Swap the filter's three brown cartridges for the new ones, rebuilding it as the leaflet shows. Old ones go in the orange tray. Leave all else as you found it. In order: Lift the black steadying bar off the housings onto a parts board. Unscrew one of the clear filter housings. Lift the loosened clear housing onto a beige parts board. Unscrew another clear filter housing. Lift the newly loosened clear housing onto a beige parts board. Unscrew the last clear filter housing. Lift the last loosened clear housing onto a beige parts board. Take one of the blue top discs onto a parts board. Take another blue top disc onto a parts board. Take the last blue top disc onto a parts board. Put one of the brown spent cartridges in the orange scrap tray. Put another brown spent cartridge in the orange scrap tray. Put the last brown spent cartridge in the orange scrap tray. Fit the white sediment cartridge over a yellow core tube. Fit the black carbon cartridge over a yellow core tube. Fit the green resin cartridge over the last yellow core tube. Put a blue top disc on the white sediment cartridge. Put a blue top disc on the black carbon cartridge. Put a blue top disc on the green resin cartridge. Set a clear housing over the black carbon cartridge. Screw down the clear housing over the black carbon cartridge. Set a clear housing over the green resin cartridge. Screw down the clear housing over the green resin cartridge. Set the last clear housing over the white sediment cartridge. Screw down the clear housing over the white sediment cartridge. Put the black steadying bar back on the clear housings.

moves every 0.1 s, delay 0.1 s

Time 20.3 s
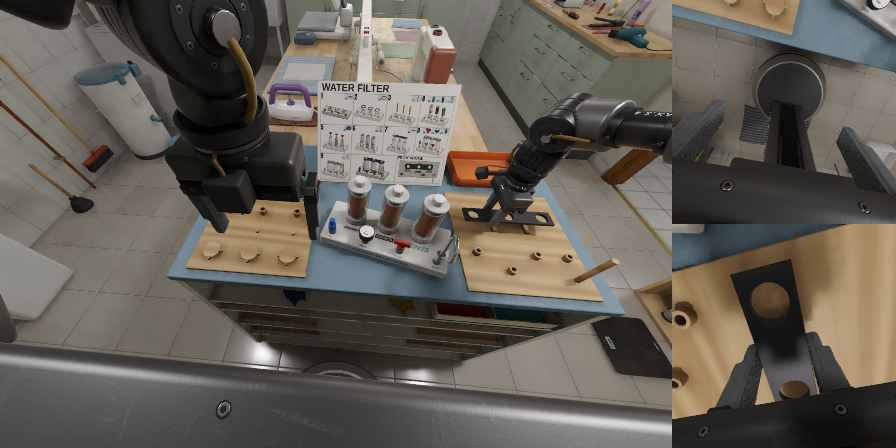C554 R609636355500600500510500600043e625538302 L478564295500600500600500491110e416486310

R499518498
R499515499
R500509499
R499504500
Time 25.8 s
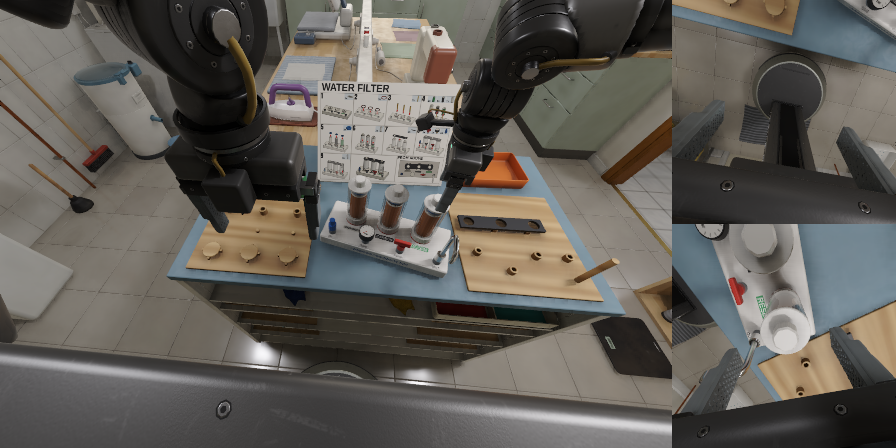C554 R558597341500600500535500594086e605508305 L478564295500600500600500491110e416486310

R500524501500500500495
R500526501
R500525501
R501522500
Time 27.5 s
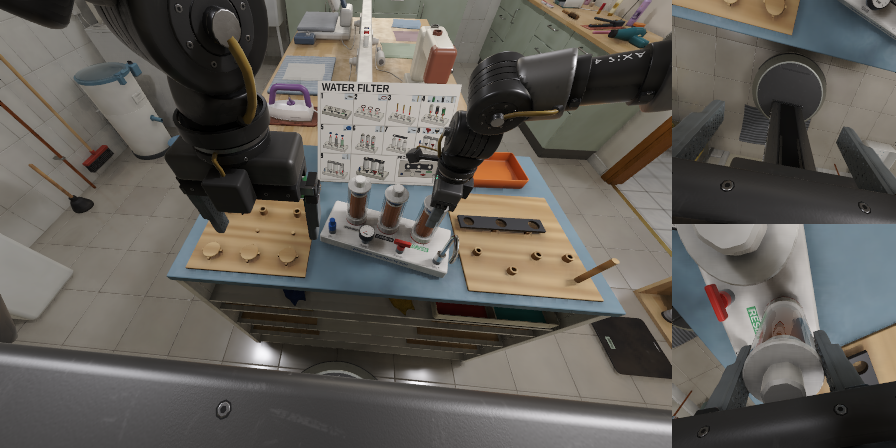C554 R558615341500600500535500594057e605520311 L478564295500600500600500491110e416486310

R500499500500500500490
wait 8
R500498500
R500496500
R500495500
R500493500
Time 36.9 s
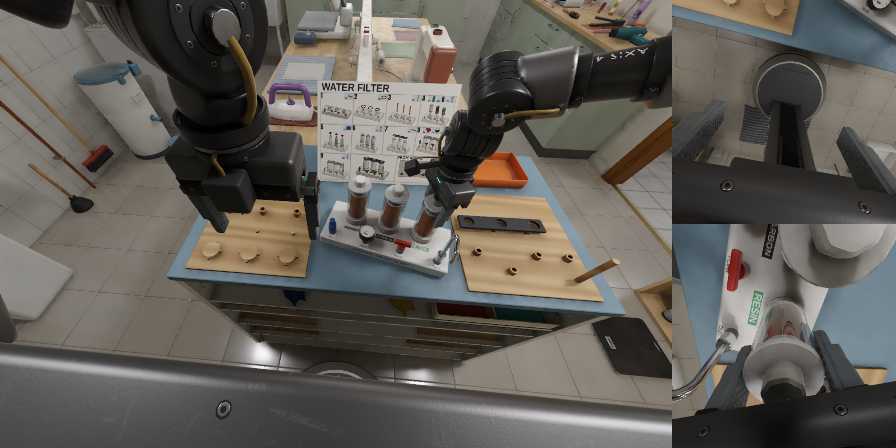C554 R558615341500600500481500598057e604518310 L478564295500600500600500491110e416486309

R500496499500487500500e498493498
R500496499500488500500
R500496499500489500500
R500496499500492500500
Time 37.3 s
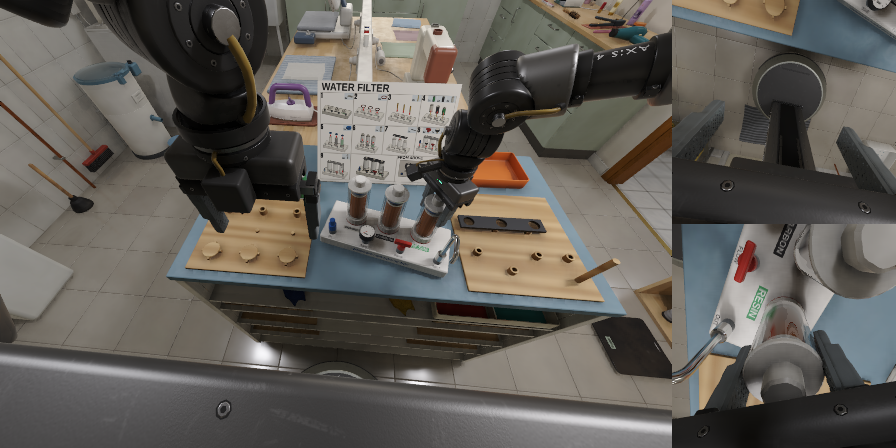C554 R558615341500600500464500593057e604517310 L478564295500600500600500491110e416486309

hold
hold
hold
hold
R500496499500495500500
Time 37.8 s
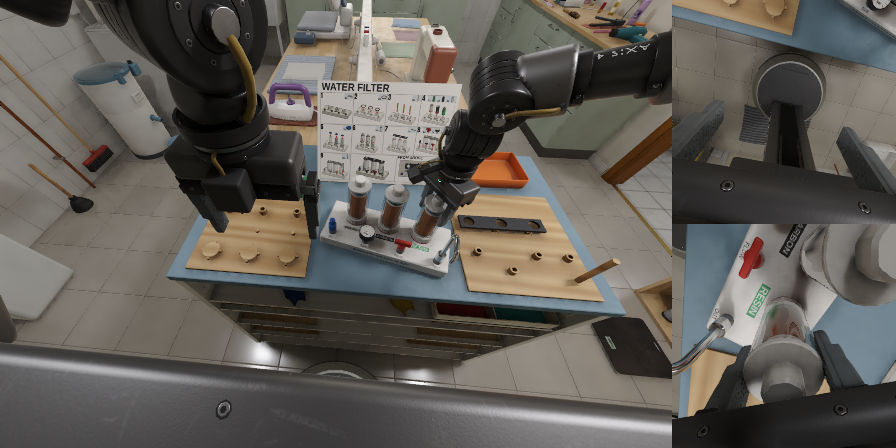C554 R558615341500600500458500591057e603517310 L478564295500600500600500491110e416486309

R500496499500491500500
R500496499500488500500
R500496499500487500500
R500496499500487500500
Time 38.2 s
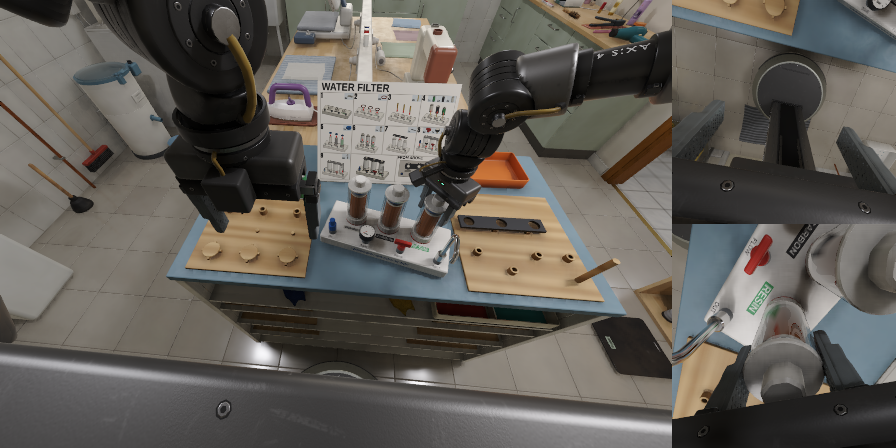C554 R558615341500600500447500585057e603516310 L478564295500600500600500491110e416486309

R500496499500487500500
R500496499500487500500
R500496499500487500500
R500496499500488500500
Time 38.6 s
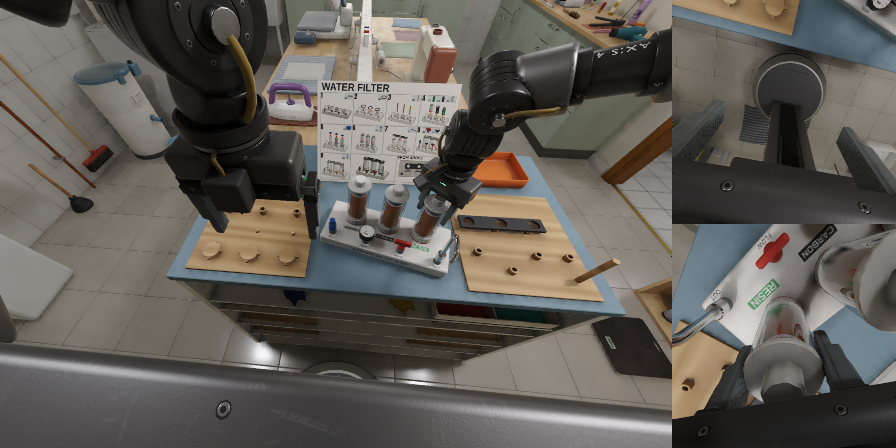C554 R558615341500600500433500574057e603516309 L478564295500600500600500491110e416486309

R500496499500488500500
R500496499500488500500
R500496499500487500500
R500496499500487500500
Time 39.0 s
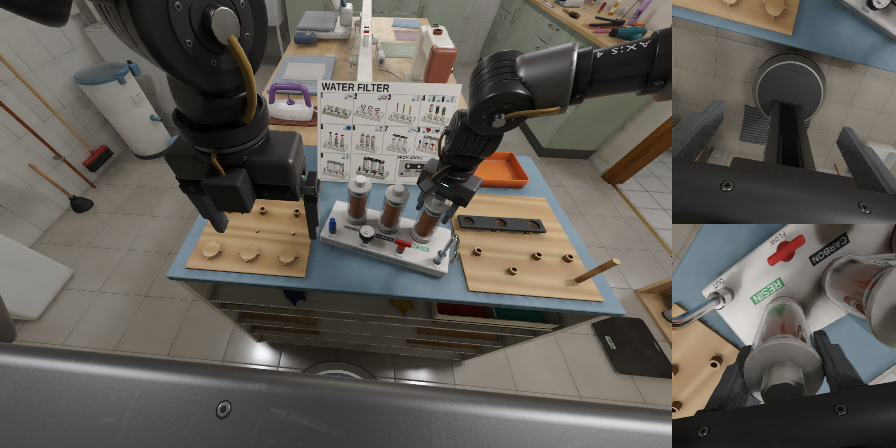C554 R558615341500600500421500562057e602515309 L478564295500600500600500491110e416486309

R500496499500487500500
R500496499500488500500
R500496499500488500500
R500496499500492500500
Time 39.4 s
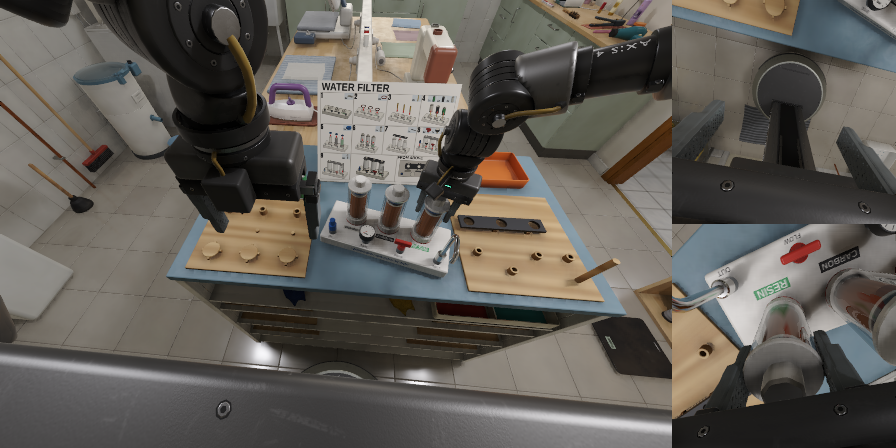C554 R558615341500600500412500547057e602515309 L478564295500600500600500491110e416486309

hold
hold
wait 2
R500496499500496500500
R500496499500492500500e496491498
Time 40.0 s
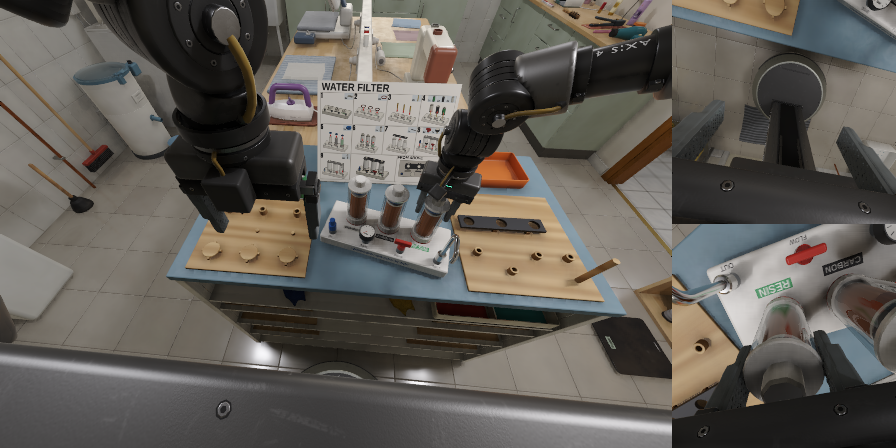C554 R558615341500600500409500542057e602514309 L478564295500600500600500491110e416486309

R498497499500490500500e483476496
R499497499500490500500e471463493
R499497498500491500500e467463492
R499496498501493500500e470470492
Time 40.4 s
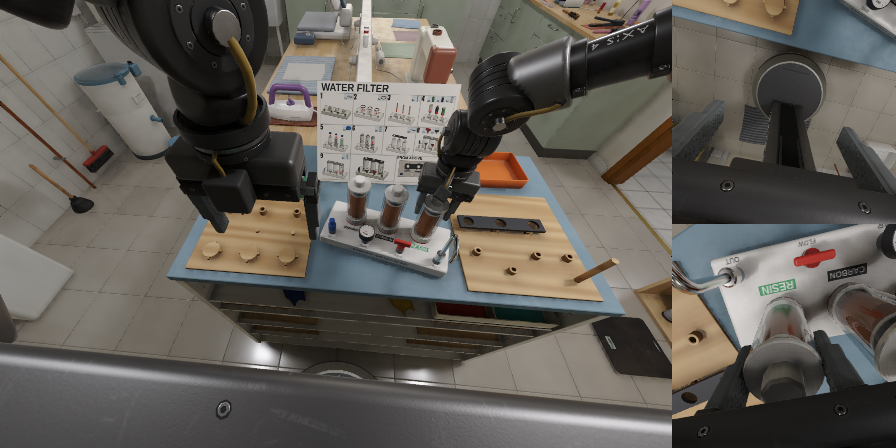C554 R558615342500600500405500530057e596507309 L478564295500600500600500491110e416486310

R499496498501495499500e481482495
Re490491497
R498496497
hold
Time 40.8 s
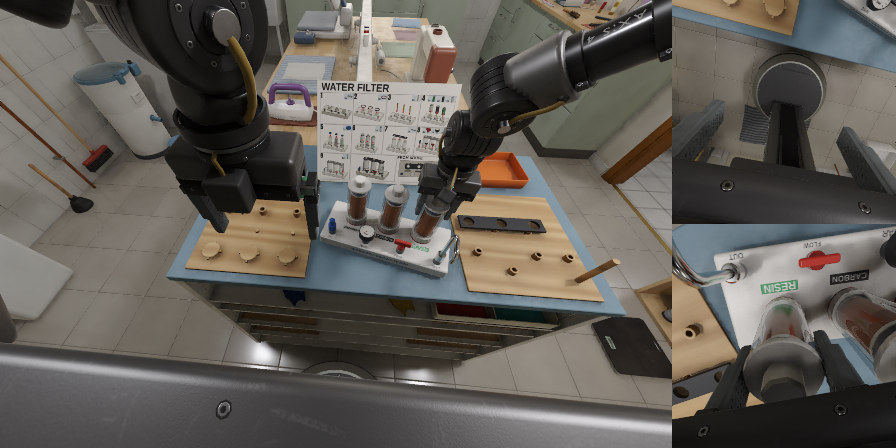C554 R558614341500600500403500525057e588500306 L478564295500600500600500491110e415486309

hold
R498499497
R498501497501500499514
R498501497501500499509
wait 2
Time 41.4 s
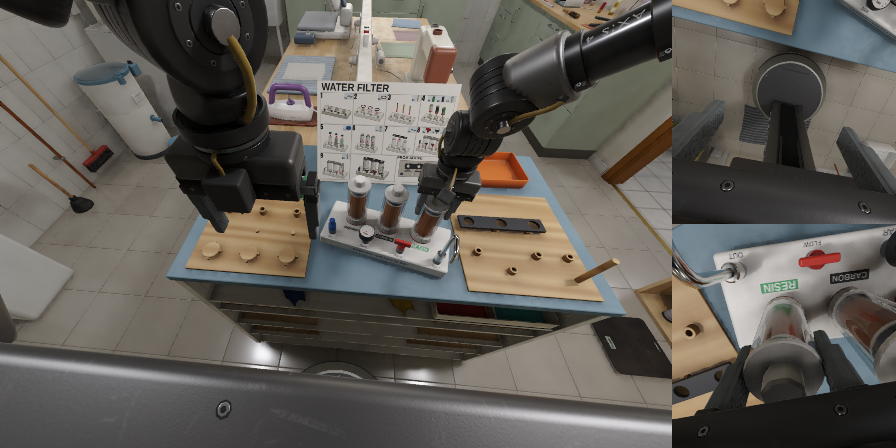C554 R558615341500600500403500525060e588500307 L478564295500600500600500491110e415486310

R500501499500500500500
hold
hold
R500500500500504500500e505504501
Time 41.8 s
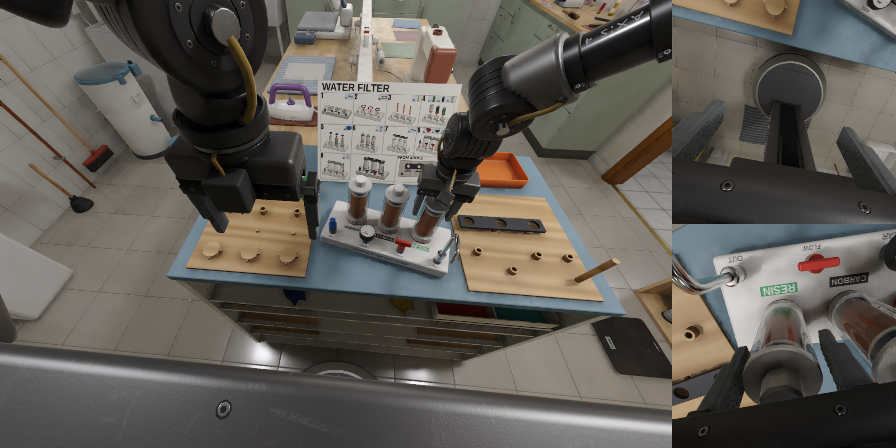C554 R558615341500600501403500525066e588500307 L478564295500600500600500491110e416486310

R500499500500510500500e512509502
R500500500500519500500e518515503
R500500500500526500500e521519504
R500500500500532500500e523524505
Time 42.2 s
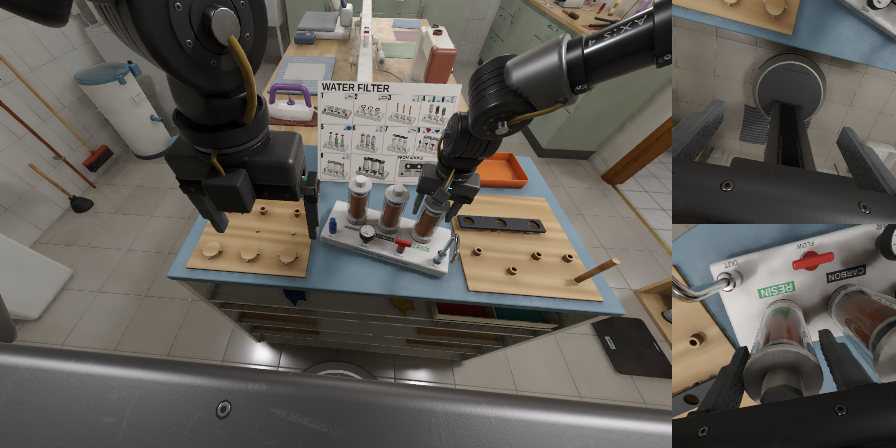C554 R558615341500600501407500537066e592503308 L478564295500600500600500491110e416486310

R500499501500537500500e525529505
R501500500500540500500e520526504
R501500500500541500500
R500500500500541500500
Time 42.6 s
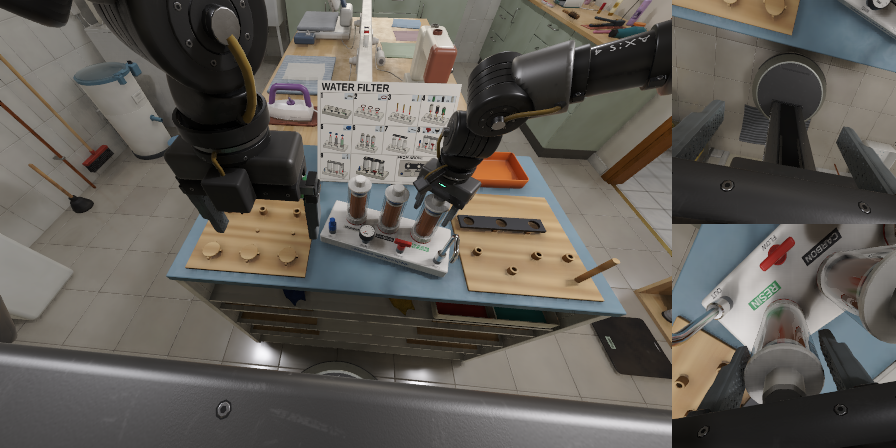C554 R558615341500600500435500576066e601513310 L478564295500600500600500491110e416486310

R499500500500541500500
R499500500500541500500
R500500500500539500500
R500500500500536500500
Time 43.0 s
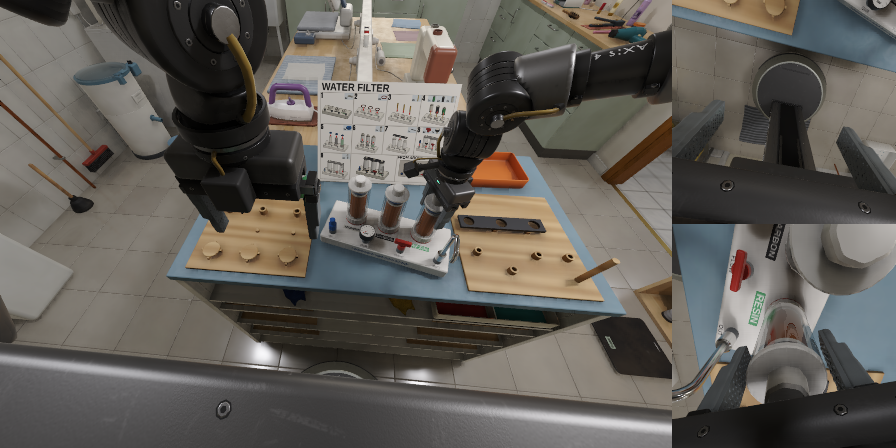C554 R558615341500600500486500599066e603517310 L478564295500600500600500491110e416486310

R500500500500531500500
R500500499500523500500
R500500499501516500500
R499500500501508500500
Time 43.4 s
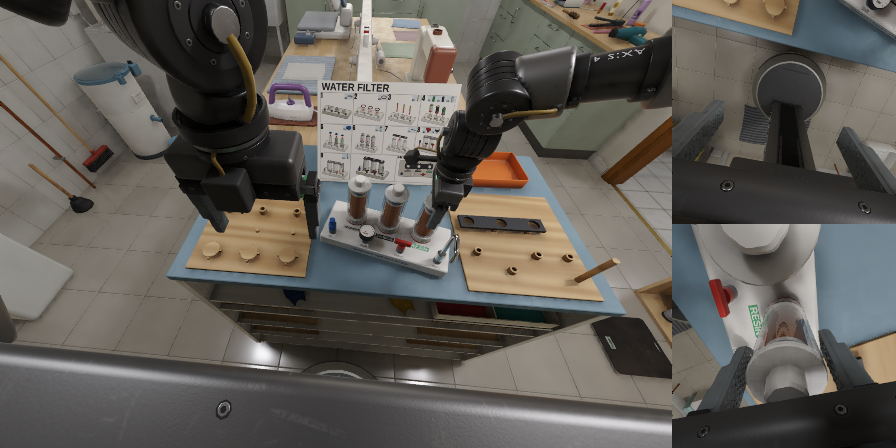C554 R558615341500600500529500596066e604519311 L478564295500600500600500491110e416486310

R500500500500503500500
hold
hold
hold
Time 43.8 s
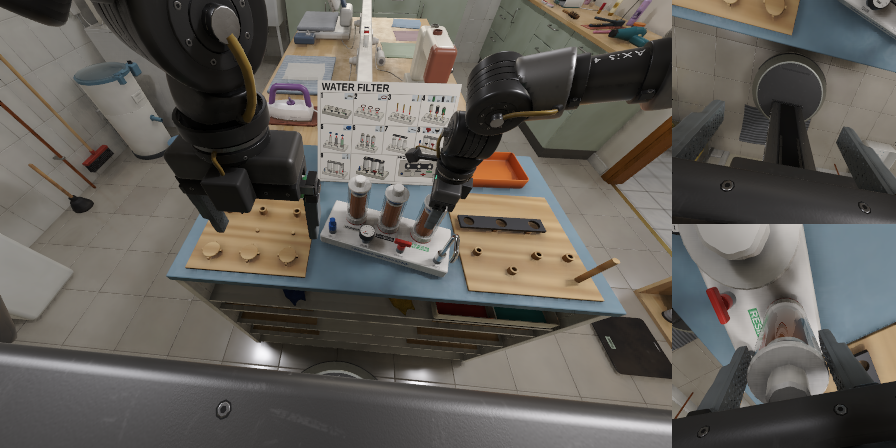C554 R558615341500600500536500593066e604519311 L478564295500600500600500491110e416486310

hold
R501499500500499500500
R501498501500498501500
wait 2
R500500500
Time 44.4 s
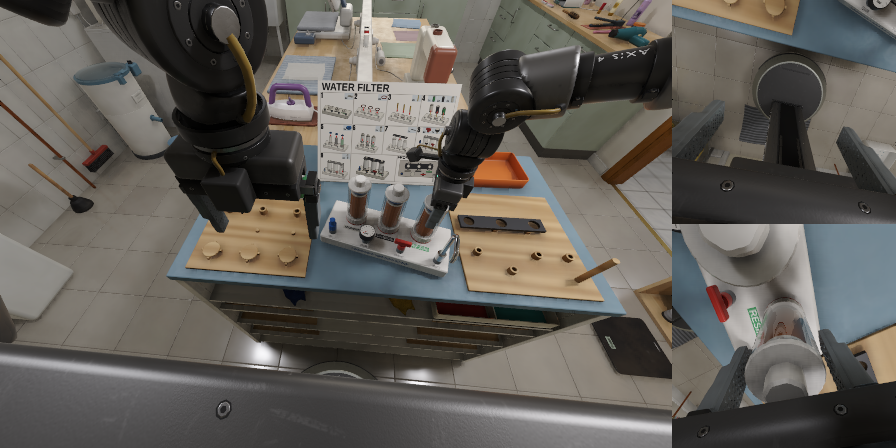C554 R558614341499600500534500594066e605519310 L478564295500600500600500491110e416486310

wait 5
R500501500
hold
hold
hold
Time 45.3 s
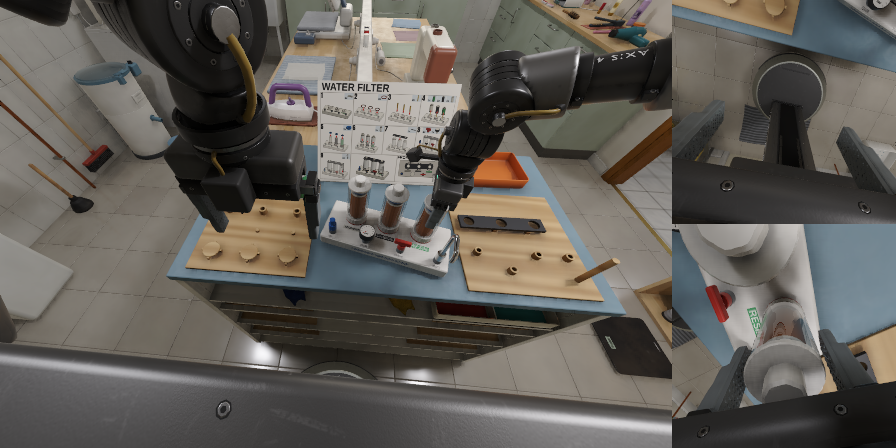C554 R558615341499600500534500594066e605519310 L478564295500600500600500491110e416486310

R500499500500500500492
hold
R500500500500500500492
R500500500500500500492
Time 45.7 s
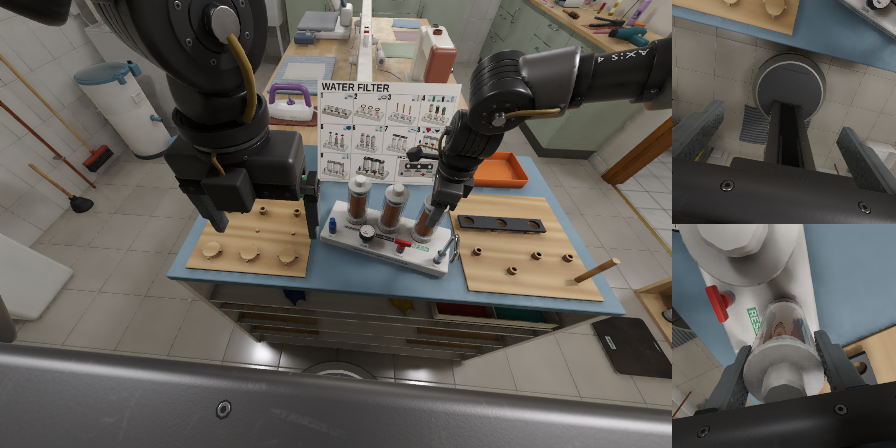C554 R558615342499600500534500594056e605519310 L478564295500600500600500491110e416486310

hold
hold
R500500499500500500492
hold
hold
hold
hold
hold
R500500500
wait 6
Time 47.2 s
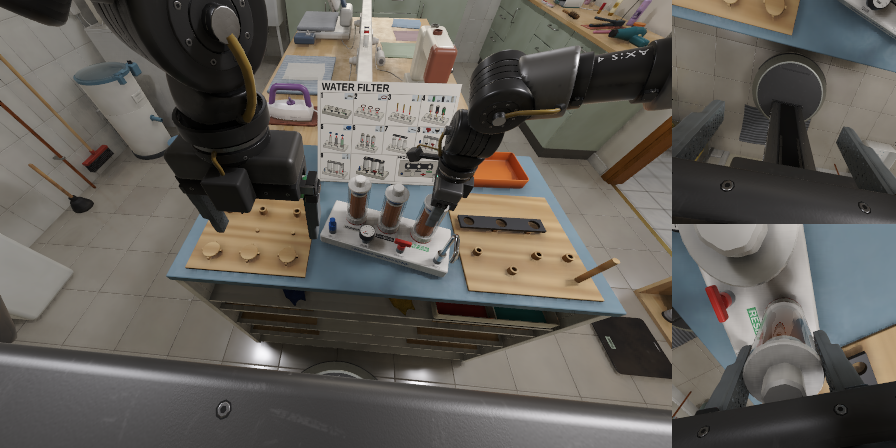C554 R558615342499600500534500594056e605519310 L478564295500600500600500491110e416486310

hold
R500500500500497500500
R500500500500491500500
R500500500500485500500
R500500500500483500500
R500500500500483500500
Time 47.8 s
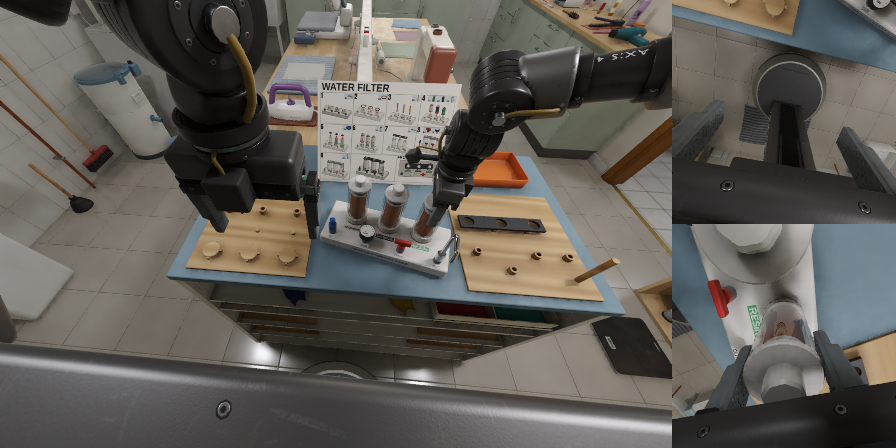C554 R558615342499600500524500597056e605519310 L478564295500600500600500491110e416486310

R500500500500483500500
R500500500500483500500
R500500500500483500500
R500500500500483500500
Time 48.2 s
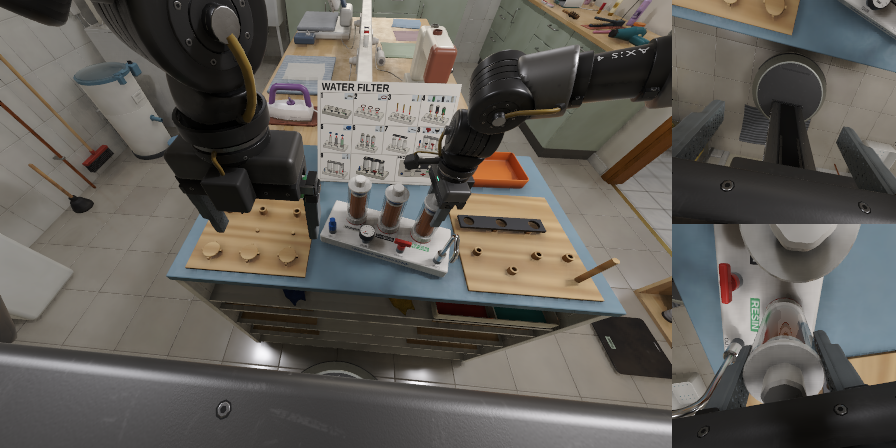C554 R558615342499600500501500600056e604518310 L478564295500600500600500491110e416486310

R500500500500483500500
R500500500500483500500
R500500500500484500500
R500500500500484500500
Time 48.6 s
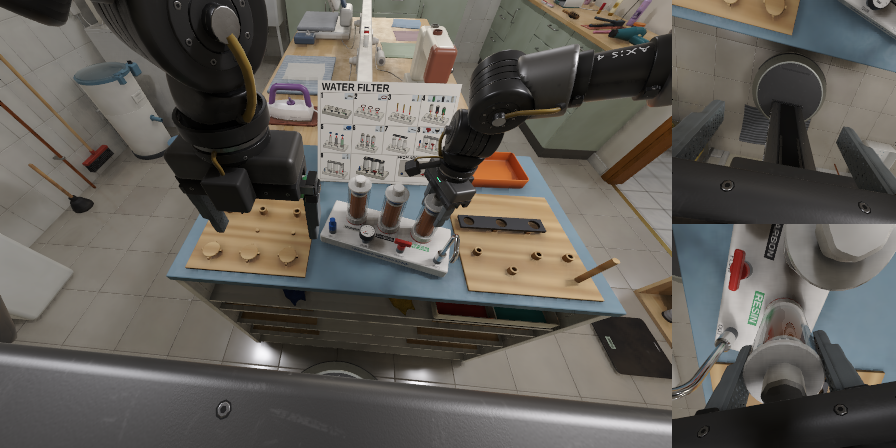C554 R558615342499600500477500597056e604517310 L478564295500600500600500491110e416486310

R500500500500483500500
R500500500500483500500
R500500500500483500500
R500500500500483500500
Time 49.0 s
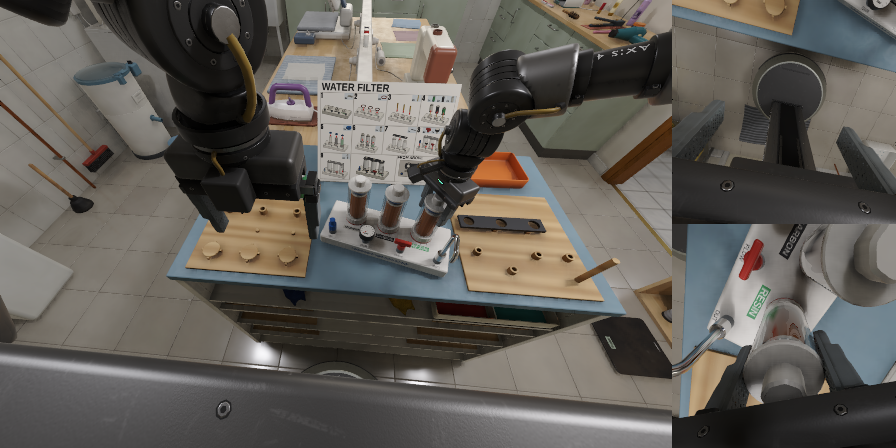C554 R558615342499600500456500590056e604517310 L478564295500600500600500491110e416486310

R500500500500483500500
R500500500500487500500
R500500500500493500500
hold
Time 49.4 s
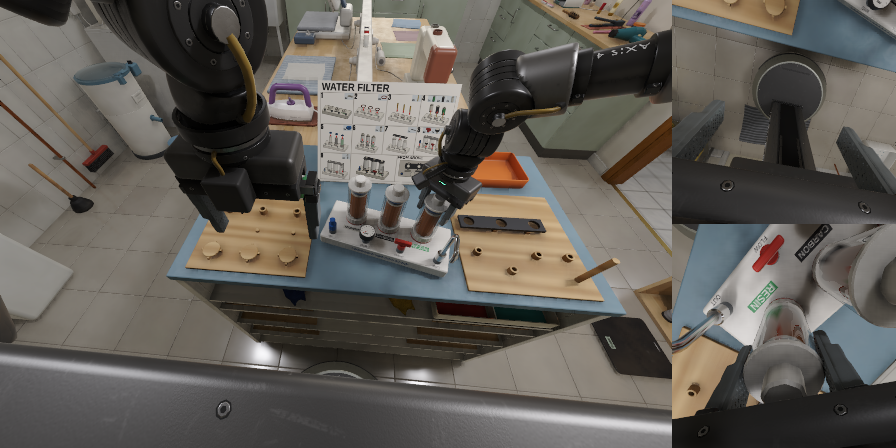C554 R558615342499600499437500578056e603516310 L478564295500600500600500491110e416486310

hold
R500500500500500500515
hold
hold
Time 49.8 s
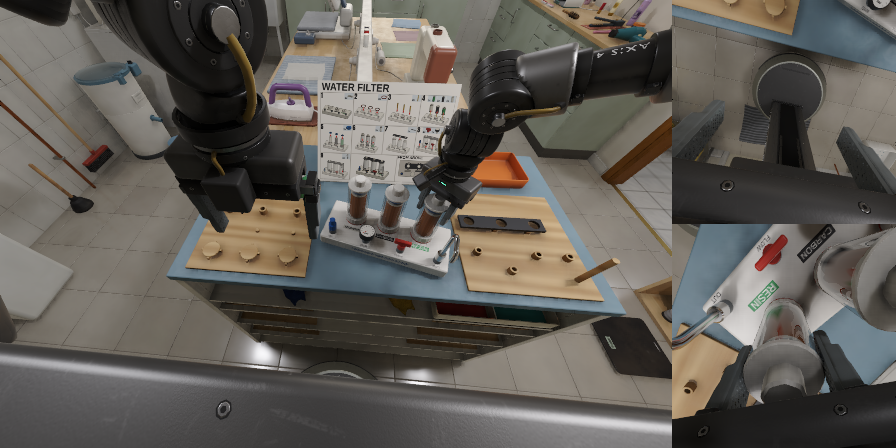C554 R558614342499600499436500577058e603516310 L478564295500600500600500491110e416486310

hold
hold
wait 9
R500500500500507500500
R500500500500519500500
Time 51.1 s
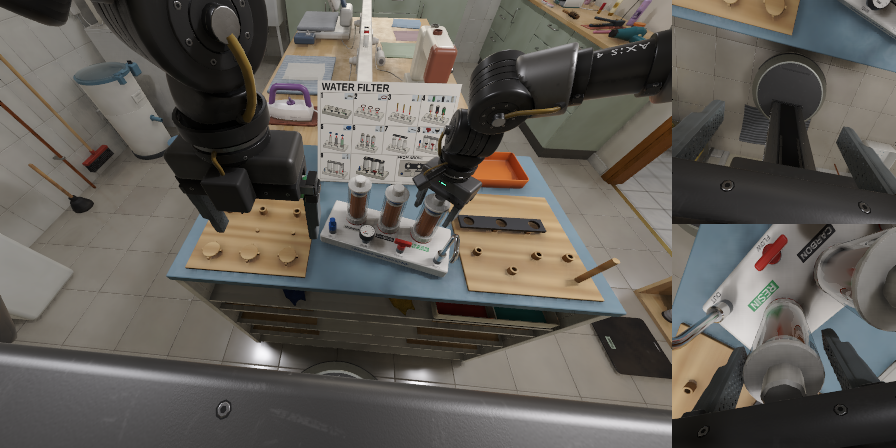C554 R558615342499600499436500577071e603516310 L478564295500600500600500491110e416486310

R500500500500529500500
R500500500500533500500
R500500500500534500500
R500500500500534500500
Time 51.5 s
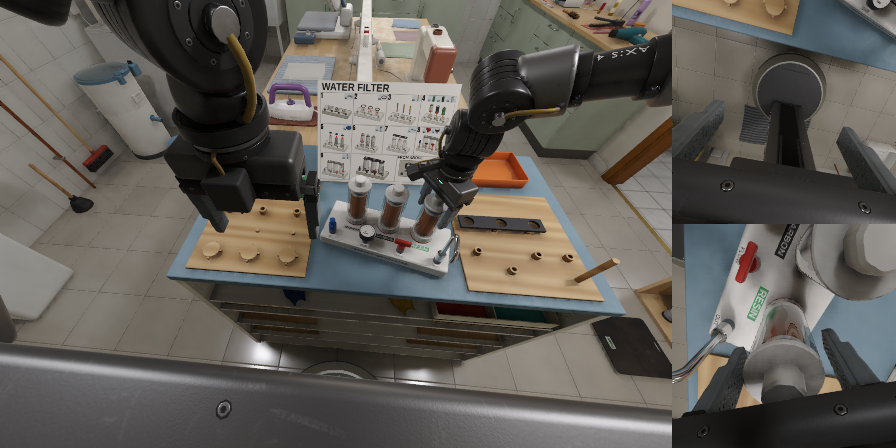C554 R558615342499600500470500595071e604518310 L478564295500600500600500491110e416486310

R500500499500534500500
R500499500500534500500
R500500500500533500500
R500500500500534500500
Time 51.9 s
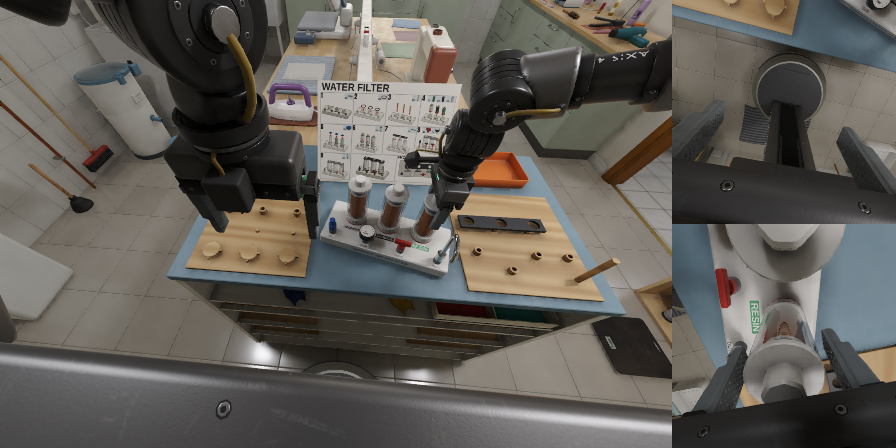C554 R558614342499600500517500599071e606520310 L478564295500600500600500491110e416486310

R500500499500534500500
R500500499500534500500
R500500500500533500500
R500500500500533500500
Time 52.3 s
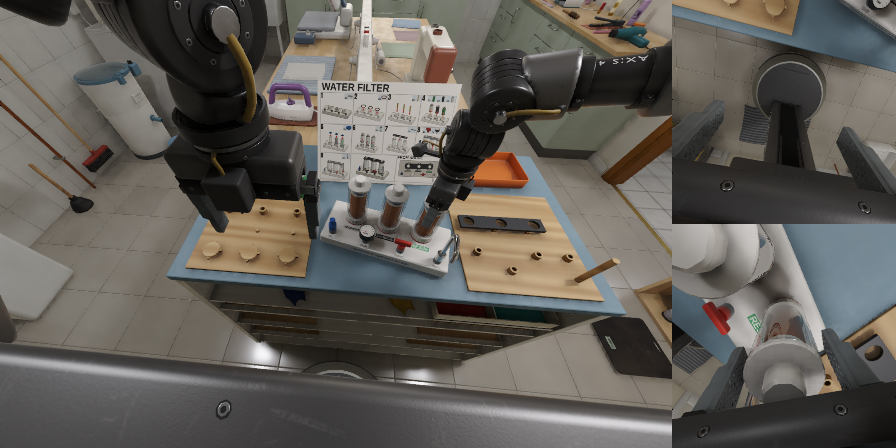C554 R558615341499600500559500580071e607522310 L478564295500600500600500491110e416486310

R500500500499534500500
R500500500499534500500
R500500500500533500500
R500500500500533500500
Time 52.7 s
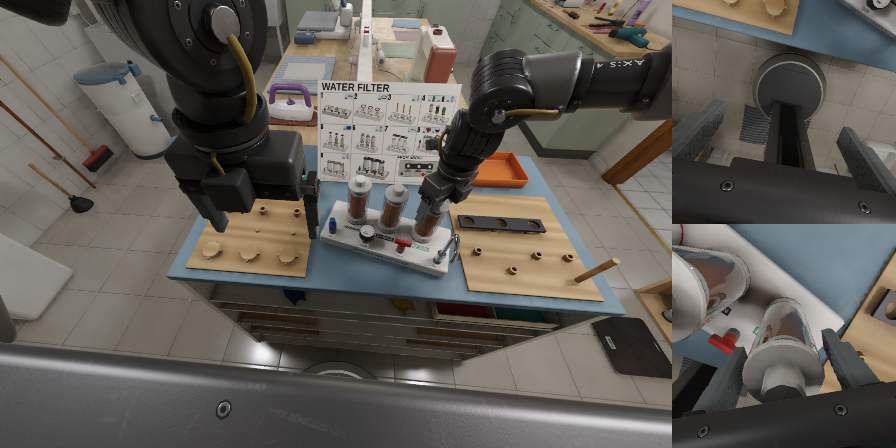C554 R558614342499600500589501545071e607525311 L478564295500600500600500491110e416486310

R500500500500534500500
R500500500500534500500
R500500500500534499500
R499500500500533500500
